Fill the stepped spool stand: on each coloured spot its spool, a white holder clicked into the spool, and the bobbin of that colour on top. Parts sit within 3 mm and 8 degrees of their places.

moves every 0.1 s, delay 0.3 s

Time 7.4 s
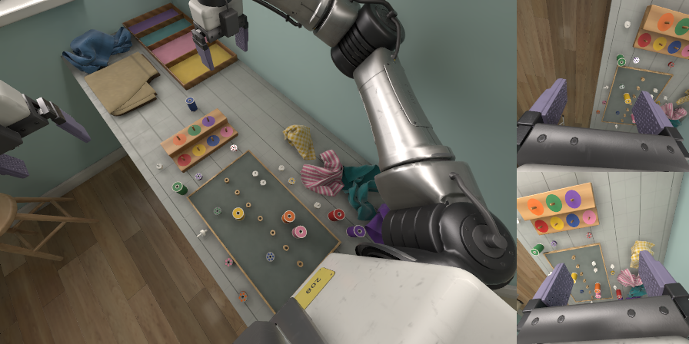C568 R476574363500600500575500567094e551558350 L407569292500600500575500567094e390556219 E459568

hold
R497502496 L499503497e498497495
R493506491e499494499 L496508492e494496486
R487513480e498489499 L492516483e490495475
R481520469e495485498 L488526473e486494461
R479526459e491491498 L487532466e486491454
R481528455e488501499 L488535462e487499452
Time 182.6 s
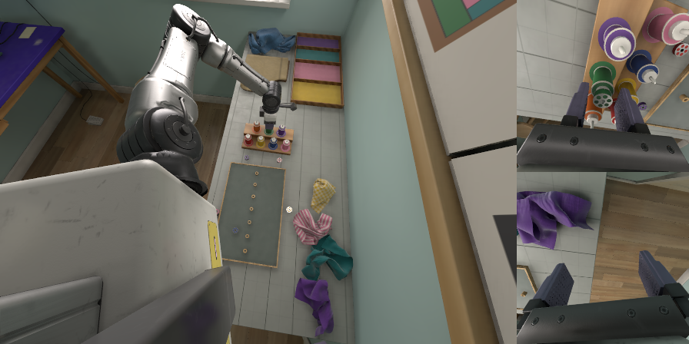C568 R550670166500600500521500402094e516603095 L514676384500600500494500400039e451578382 E579569

L513491464500502501500
L516499454500505501500
L518509450500507500500e519519499
L517517452500507500500
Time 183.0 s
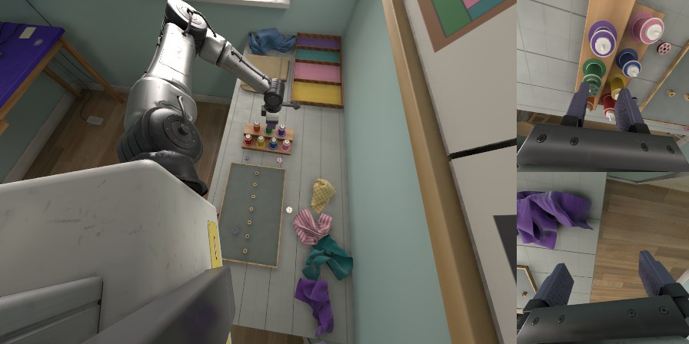C568 R550670166500600500521500402094e516603095 L518670373500600500492500400039e451576382 E579569

L516527457500507500500
L512536463499506500500
L508541473500505500500
L506540483500504500500
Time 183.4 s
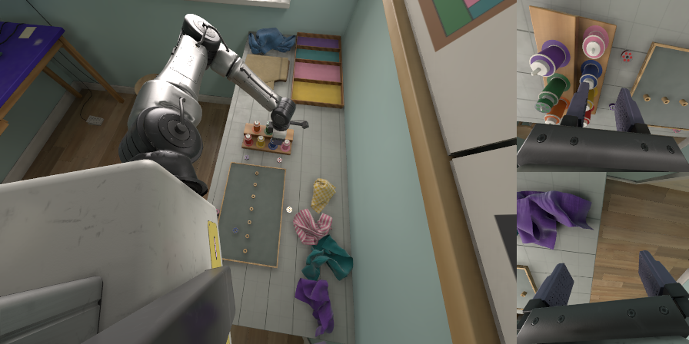C568 R548669166500600500520500402094e513603094 L524676355500600500482500402039e460587381 E579569

L503532492
L501520498
L500509500
hold
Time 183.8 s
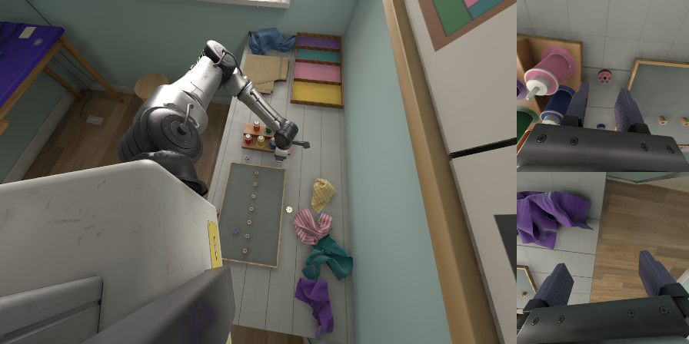C568 R548669166500600500520500402094e513603094 L526693347499600500477500403039e467599377 E579569

L500500500
hold
L500501500
L500506500
L500512499
L500515499
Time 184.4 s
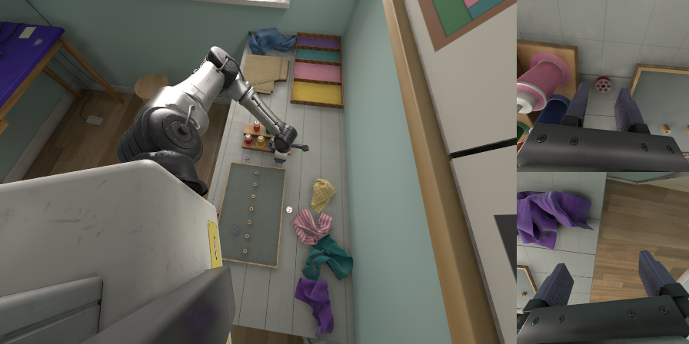C568 R548669166500600500520500402094e513603094 L526695347500600500477500403039e468600376 E579569

L500515500500500500477
L500511501
L500508500
hold
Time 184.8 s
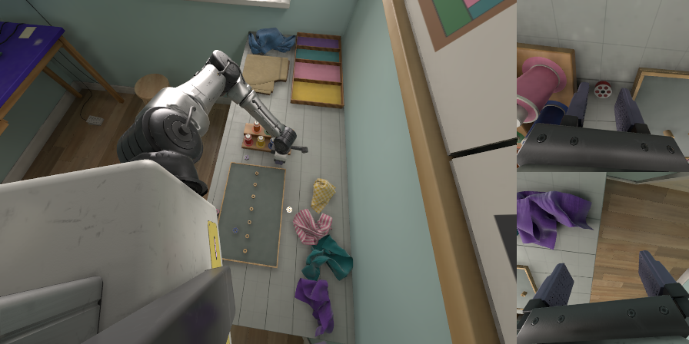C568 R548669166500600500520500402094e513603094 L526700346500600500477500403039e469604375 E579569

hold
hold
hold
hold
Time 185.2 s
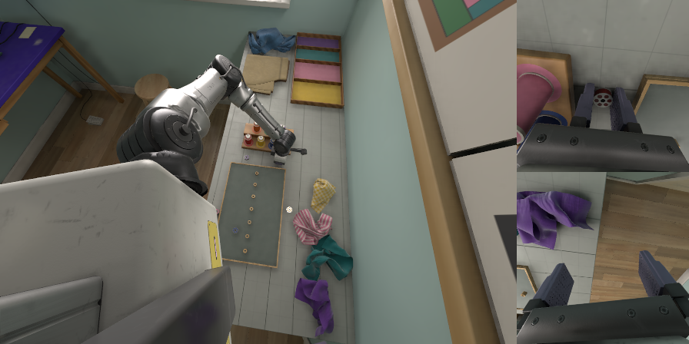C568 R548669166500600500520500402094e513603094 L526703346500600500477500403024e470605374 E579569

L500493500
L499485501
L497475503
L494470504
L493475504500499500490
